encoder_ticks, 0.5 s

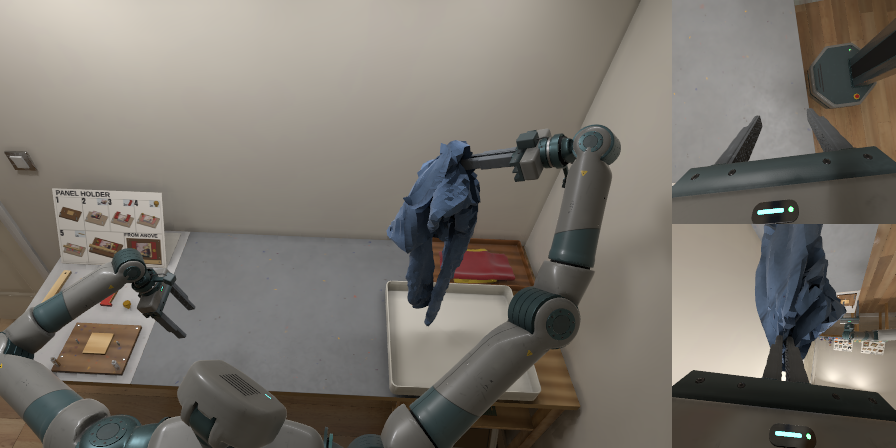R joints 124 51 -70 44 -55 100 -45, 657 -444 748, 44 74 -51, -87 49 -5, 6. L joints 67 64 -58 118 -82 88 -37, 510 289 245, 1 -34 -94, -100 -1 0, 84. Torso joints 759. Base. Camera -176 -174 1349, 71 3 -70, 6 -100 2
3454,2627,1249,2546,1419,3191,1534,6,2816,2775,1383,3394,1119,3052,1631,84,759,0,0,2048

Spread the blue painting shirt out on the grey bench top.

3423,2593,1278,2696,1474,3004,1701,0,2818,2776,1384,3395,1121,3054,1631,84,758,0,0,2048
